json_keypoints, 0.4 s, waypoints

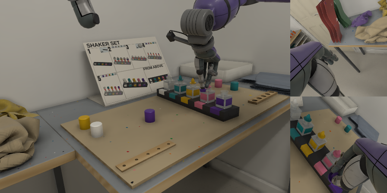R 395 -263 127, 1 1 -100, -16 -99 -1, 3, tips 14 37 124, 24 57 126, 6 52 124, -10 43 56. L 430 329 332, 0 0 -100, -94 -34 0, 96, tips 15 12 123, 21 -106 124, 4 -106 125, -13 -107 122. Base. Camera 247 464 318, 43 -85 -30, -90 -44 -5
{"right": {"points": [394.0, -264.0, 247.2, 397.2, -252.0, 127.4, 393.5, -274.2, 127.1], "thumb": [14.4, 37.0, 123.9], "index": [23.6, 56.8, 126.3], "middle": [5.9, 52.3, 124.1], "ring": [-10.0, 42.9, 55.8]}, "left": {"points": [430.2, 329.0, 451.6, 375.7, 310.0, 331.4, 485.0, 348.9, 331.8], "thumb": [15.0, 12.0, 123.1], "index": [21.1, -105.7, 124.2], "middle": [4.0, -106.2, 125.3], "ring": [-12.5, -106.9, 121.5]}, "base": [0.0, 0.0, 0.000]}

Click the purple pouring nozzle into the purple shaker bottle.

{"right": {"points": [336.4, -295.0, 246.1, 339.5, -285.6, 126.1, 332.0, -304.1, 126.1], "thumb": [17.9, 47.1, 120.8], "index": [21.6, 46.4, 122.6], "middle": [5.8, 51.0, 123.2], "ring": [-9.9, 41.8, 56.7]}, "left": {"points": [430.3, 329.2, 451.3, 375.7, 310.5, 331.2, 485.3, 348.4, 331.4]}, "base": [0.2, 0.5, 0.000]}
